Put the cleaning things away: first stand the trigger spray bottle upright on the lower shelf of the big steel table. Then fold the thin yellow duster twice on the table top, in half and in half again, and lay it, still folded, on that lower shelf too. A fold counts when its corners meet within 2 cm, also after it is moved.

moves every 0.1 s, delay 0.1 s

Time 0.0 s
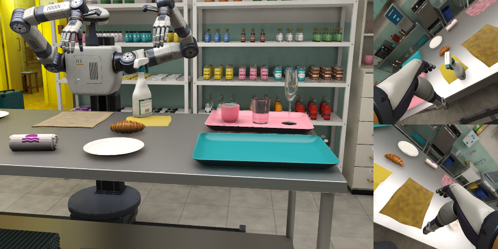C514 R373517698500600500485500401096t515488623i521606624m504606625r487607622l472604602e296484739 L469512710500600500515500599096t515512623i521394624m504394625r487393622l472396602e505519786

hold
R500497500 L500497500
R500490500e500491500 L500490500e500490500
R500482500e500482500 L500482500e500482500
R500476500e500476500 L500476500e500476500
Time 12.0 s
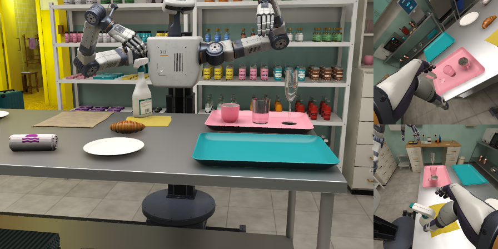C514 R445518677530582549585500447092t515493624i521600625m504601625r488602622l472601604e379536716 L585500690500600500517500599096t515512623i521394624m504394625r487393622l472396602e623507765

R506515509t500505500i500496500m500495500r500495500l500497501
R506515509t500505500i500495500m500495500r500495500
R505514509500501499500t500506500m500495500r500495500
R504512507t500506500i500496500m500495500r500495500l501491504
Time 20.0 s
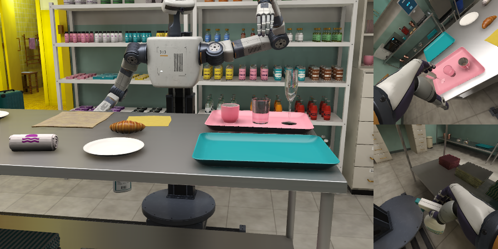C514 R409653753551582526545501411018t515529624i519562626m503562625r487561622l472557609e395589833 L585500690500600500516500599096t515512623i521394624m504394625r487393622l472396602e623507765

R494500491500504501500
R488503481500508501500e503510489
R482505472500511500500
R478506466500513500500
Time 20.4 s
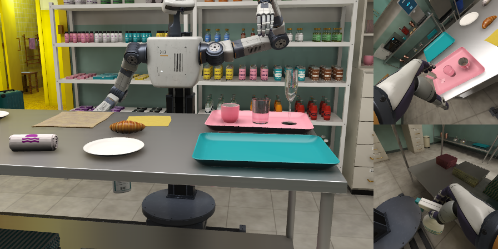C514 R407654749552582524540501409018t515529624i519562626m503562625r487561622l472557609e396590831 L585500690500600500517500599096t515512623i521394624m504394625r487393622l472396602e623507765

R474507461500516500500
R473509459500518500500
R473509458499518501500
R473509457499518501500
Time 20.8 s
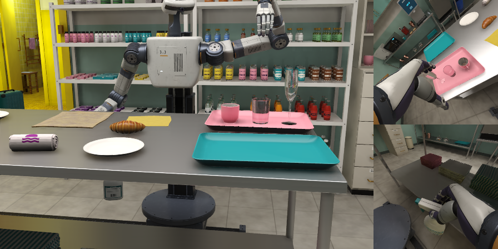C514 R398658733557582512520501402018t515529624i519562626m503561625r487561622l472557609e396597821 L585500690500600500517500599096t515512623i521394624m504394625r487393622l472396602e622507765

R472508457500518501500
R472509457500518501500
R472508457500518501500
R473508457500518500500
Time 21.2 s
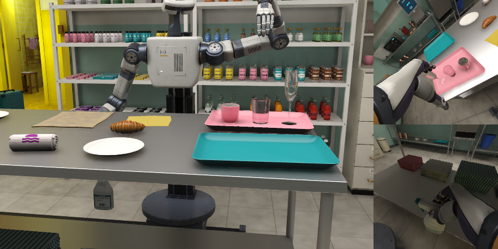C514 R388663714557582497495500400018t515529624i519562626m503561625r487561622l472557609e396602809 L585500690500600500516500599096t515512623i521394624m504394625r487393622l472396602e622507765

R474508458500518500500
R475509461500517501500
R479513468500514501500
R485517477500510501500
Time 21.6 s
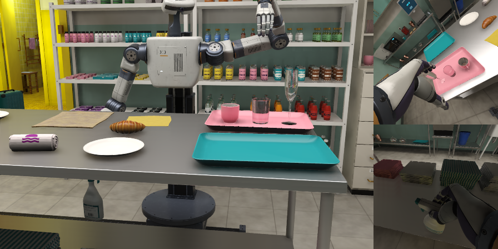C514 R378667696555582483470501405018t515529624i519562626m503562625r487561622l472557609e397605794 L585500690500600500516500599096t515512623i521394624m504394625r487393622l472396602e622507765

R492519488500505501500
R497516496500502501500
R499508500
hold
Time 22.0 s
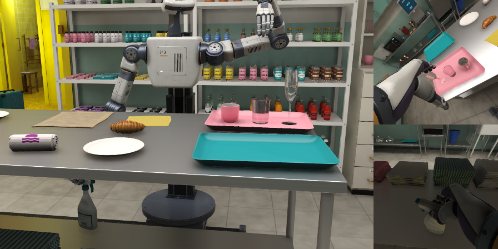C514 R374675689553582478461500408018t515529624i519562626m503561625r487561622l472557609e398606785 L585500690500600500516500599096t515512623i521394624m504394625r487393622l472396602e622507765

R499497500
hold
hold
R500499501
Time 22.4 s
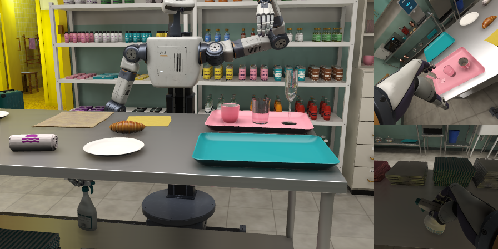C514 R373676689553582478461500408018t515529624i519562626m503561625r487561622l472557609e398607785 L585500690500600500516500599096t515512623i521394624m504394625r487393622l472396602e622507765

R500501501
R500503500
R500504500
R500504500
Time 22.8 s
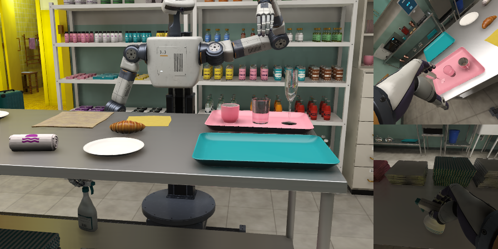C514 R373678689553582478461500408018t515529624i519562626m503561625r487561622l472557609e398607784 L585500690500600500517500599096t515512623i521394624m504394625r487393622l472396602e622507765

R499503500t502535484m502490496r500496499
R499503500
R500504501
R500506502
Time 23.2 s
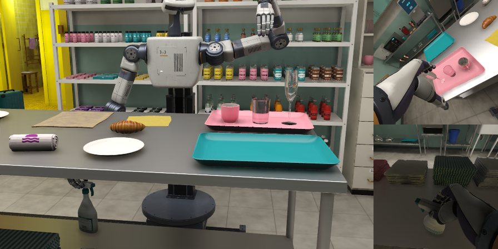C514 R373679689553582478461500408018t515529624i519562626m504562625r487561622l472557609e398607783 L585500690500600500517500599096t515512623i521394624m504394625r487393622l472396602e622507765

R500498500
R501497501
R501498500
hold
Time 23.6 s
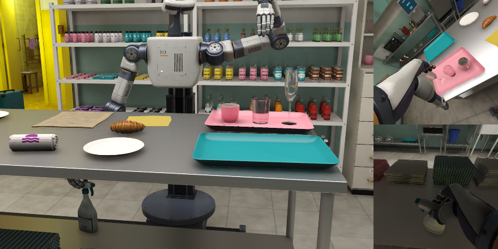C514 R373679689552582478461500408018t514529624i519562626m505562625r487561622l472557609e398607783 L585500690500600500517500599096t515512623i521394624m504394625r487393622l472396602e623507765

hold
hold
R500500500t501525491i501484494m500493497
Rt500508498i500495498m500498499r500499500
R501500501t500499500i499501500m500501500r500501500l500501500
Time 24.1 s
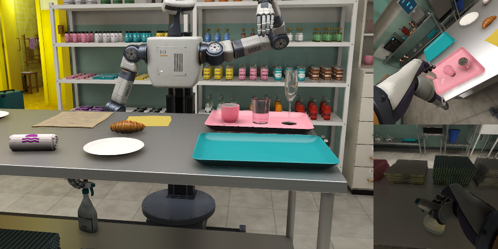C514 R373679689552582478461500408018t514529624i520562626m504562625r487561622l472557609e398607783 L585500690500600500516500599096t515512623i521394624m504394625r487393622l472396602e622507765

Rt500497500i499504500m500504500r500504500l500504500
Rt500496500i500506500m500506500r500505499l500507500
Rt501486499i501517499m500515499r500517499l499518501
Rt501486499i501514500m500513500
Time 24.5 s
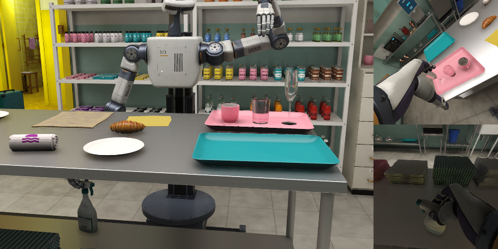C514 R373679689553582478461500408026t514524624i519565626m504565625r487564622l472561609e398607783 L585500690500600500516500599096t515512623i521394624m504394625r487393622l472396602e623507765

Rt501488499i501509500l500512500
Rt500498500i501501500l501507499
Rt500503501r501500500
hold
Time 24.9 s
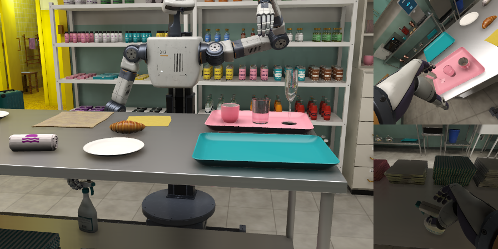C514 R374679689553582478461500408053t515511623i521579626m504578625r487579621l472578610e398607783 L585500690500600500517500599096t515512623i521394624m504394625r487393622l472396602e623507765

hold
hold
R494492502t500494500i500508500m500507500r500507500l501508500
R489482506t500492500i500509500m500509500r500509500l501509500
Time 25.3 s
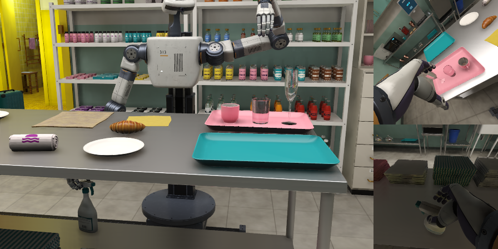C514 R374679689553582478461500408048t515515624i521578625m504578625r488579621l472580609e398607783 L585500690500600500517500599096t515512623i521394624m504394625r487393622l472396602e623507765

R487472512500498500500i500507500
R491469519500496500500
R504472528500492501500
R518479535500489501500
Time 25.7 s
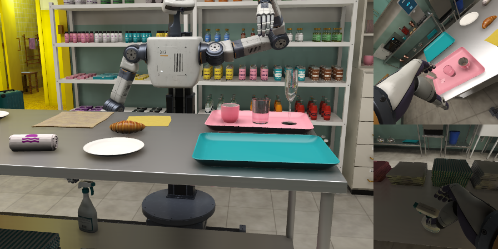C514 R369670693553582479464500407064t515507624i521587625m504587625r488587621l473589609e395605790 L585500690500600500516500599096t515512623i521394624m504394625r487393622l472396602e622507765

R528485539500487501500
R531487539500486501500
R532488539500485500500
R533488537500485500500
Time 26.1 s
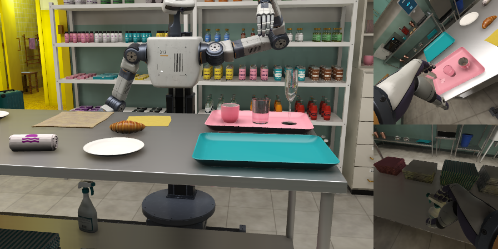C514 R378662709553584489480499402065t515507624i521587625m504587625r488588621l473589609e395602806 L585500690500600500516500599096t515512623i521394624m504394625r487393622l472396602e623507765

R535487535500486501500
R537485531500486501500
R540482527501486501500
R541479522501486501500
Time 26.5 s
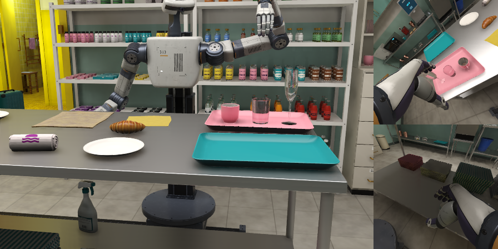C514 R392657725553585499500499400065t515507624i521587625m504587625r488588621l473589609e398598821 L585500690500600500517500599096t515512623i521394624m504394625r487393622l472396602e623507765

R543478517500487501500
R544477513500488500500
R544476508500489500500e506495510
R542475504500490501500e505498506
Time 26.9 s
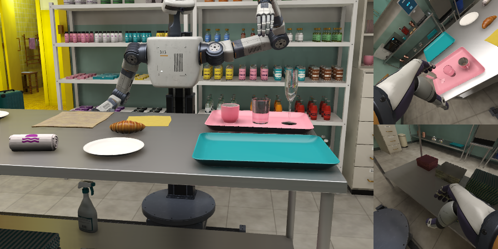C514 R409648734551586510519500402065t515507624i521587625m504587625r488588621l473589609e399593829 L585500690500600500517500599096t515512623i521394624m504394625r487393622l472396602e622507765

R537477501500491501500
R531481501500492500500
R524486500500494500500
R518489500500496500500
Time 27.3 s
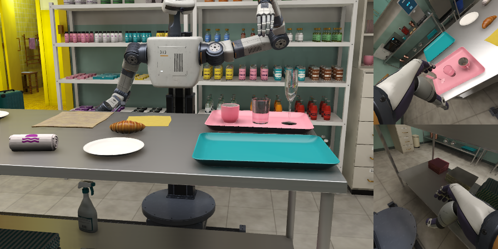C514 R425639736548586516532500405065t515507624i521587625m504587625r488588621l473589609e400592831 L585500690500600500517500599096t515512623i521394624m504394625r487393622l472396602e622507765

R510494500
hold
R500500500
hold
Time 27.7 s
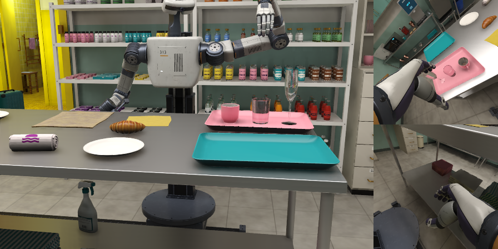C514 R429636736547587518535500406065t515507624i521587625m504587625r488588621l473589609e400593831 L585500690500600500516500599096t515512623i521394624m504394625r487393622l472396602e622507765

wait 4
R500501500
hold
hold
hold
Ri500501500m500499500
Rt500495501i499506501m500487496r500493499l500499500
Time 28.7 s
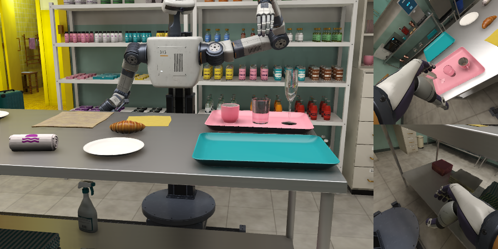C514 R429636736547586518535500406065t515507624i521587625m504587625r488588621l473589609e400593831 L585500690500600500517500599096t515512623i521394624m504394625r487393622l472396602e622507765

Rt500489500i496513500m500466480r500470489l502482501
Rt500484499i495514499m501461462r502455466l505458487
Rt500486498i495512498m502473460r502463451l506454464
Ri498506498r502484459l503474453
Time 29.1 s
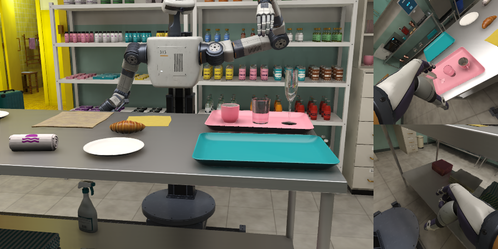C514 R429636736547586518535500406067t515493624i517602625m505548596r489547598l477554604e400593831 L585500690500600500517500599096t515512623i521394624m504394625r487393622l472396602e622507765

Rm501497489l501493467
Rm501499494
Rm500500495r500500498l501500498
Rl501500498 Lm500501500
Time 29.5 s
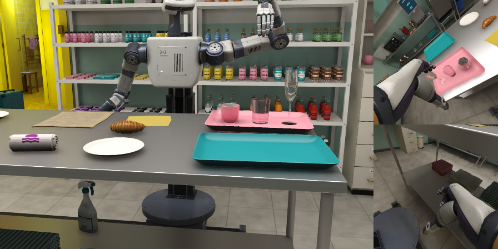C514 R429636736547586518535500406070t515488623i515603625m506543577r490540567l479538563e400593831 L585500690500600500517500599096t515512623i521394624m504394625r487393622l472396602e622507765

Li498500500m500515500r500508501l500501501
Li496500500m500547485r500538496l502520507
Rl500500498 Li495500500m501555465r502563471l505552498
Lm502541453r502553450l507562471
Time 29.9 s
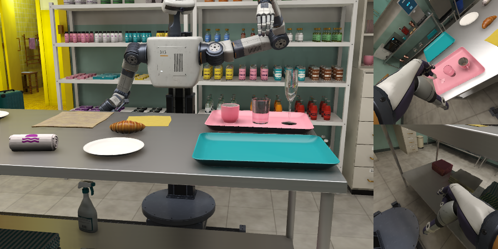C514 R429636736547586518535500406071t515488623i515603625m506543574r490540566l479538561e400593831 L585500690500600500516500599085t515512623i518395624m504428618r487420621l473409608e622507765

Li498500500m502517465r502526452l505541452
Lr501504473l502513464
Lm501501495l500500483
hold
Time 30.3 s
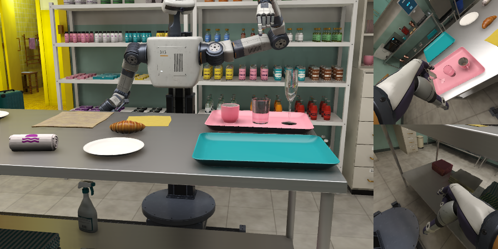C514 R429636736547586518535500406071t515488623i515603625m506543574r490540566l479538560e400593831 L585500690500600500516500599072t515512623i516395624m506456576r490460568l478462564e622507765

R500498500 L500498500m500500499r500500499l500499497
R500492500e502493499 L500493500l501499499e500493500
R500484500e502485499 L500485500l501499499e500485499
R500477500e501479500 L500477500e500477500
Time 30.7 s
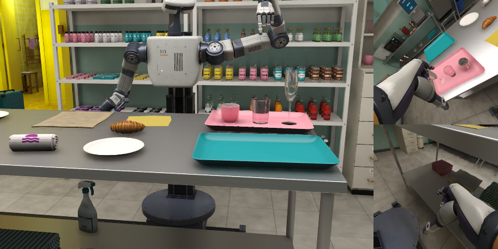C514 R429633736547586518535500406071t515488623i515603625m506543574r490540566l479538560e400592831 L585498690500600500517500599072t515512623i515394624m506456574r490460566l479461560e622506765

R500473500e498477500 L500472500e498471502
R500475500e498477500 L500474500e499473502
R500478500e499478500 L499477500e500477501
R500480500e501479500 L500480500e500480499
